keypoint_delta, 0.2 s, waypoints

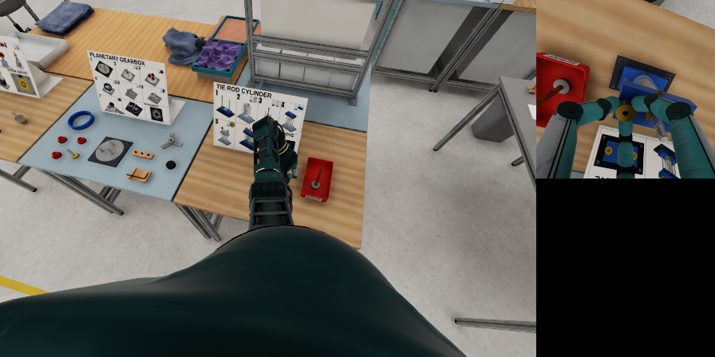R 55 764 449, 0 100 0, -89 0 45, 19, tips 0 -17 151, 15 9 151, -16 9 152. Base. Camera 1720, 0 87 50, 100 0 0

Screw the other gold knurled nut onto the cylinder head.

R501499500484500502516500498t500527483i469482475m534480472 B500500500
